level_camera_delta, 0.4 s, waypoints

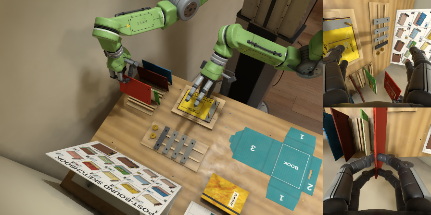R -222 806 557, 0 100 0, -48 0 -88, 0, tips 19 -7 145, 18 6 145, -18 6 145, -18 -7 145. L 68 856 476, -45 72 -53, -40 -69 -61, 126, tips 18 74 147, 18 -74 146, -18 -74 146, -18 74 147. Base. Camera 1014, -8 89 45, 100 9 0

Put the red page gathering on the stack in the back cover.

R526478482504507497500t500529480i500459467m500460467r500540468 L478492494475504520500m500500500 B500500500
